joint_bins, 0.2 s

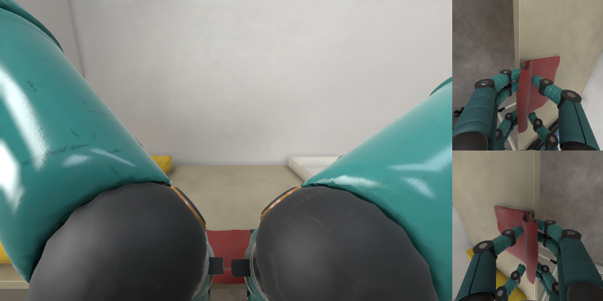R joints 88 35 -102 123 29 -85 -59, 410 -51 26, 60 0 -80, -80 -1 -60, 15, tips 0 -17 145, 12 15 147, -12 15 147. L joints 102 30 -115 123 34 -77 -46, 410 44 29, 60 -1 -80, 80 -1 60, 14, tips 0 16 145, 12 -15 147, -12 -16 147. Torso joints 468. Base. Head 0 14. Camera 201 0 288, 97 0 -25, 0 -100 0

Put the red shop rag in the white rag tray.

128 127 128 128 128 127 128 24 128 130 127 128 128 127 128 126 127 127 128 128 128 127 128 129 21 128 128 128 128 128 128 128 128 128 128 128 128 128 128 128
